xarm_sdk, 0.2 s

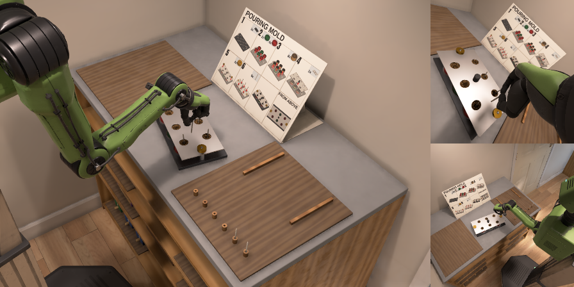R 515 -119 142, 0 0 -100, 99 11 0, 0, tips 17 37 107, 19 51 108, 7 43 71, -10 41 62. Base. Camera -241 -937 1120, 52 50 -69, 70 -71 1
arm.set_servo_cartesian([515.2, -119.2, 142.0, 179.9, 0.0, 96.2])
arm.set_gripper_position(0)
arm.move_thumb(17.2, 36.6, 106.7)
arm.move_index(19.1, 51.4, 108.0)
arm.move_middle(6.8, 43.4, 71.0)
arm.move_ring(-9.9, 40.7, 62.2)
base.move(0.0, 0.0, 0.0)

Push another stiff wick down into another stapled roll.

arm.set_servo_cartesian([515.2, -118.8, 141.9, 179.9, 0.1, 96.1])
arm.move_thumb(18.1, 38.8, 105.4)
arm.move_index(19.5, 50.2, 106.8)
arm.move_middle(6.7, 43.3, 71.3)
arm.move_ring(-9.9, 40.7, 62.1)
base.move(0.0, 0.0, 3.7)
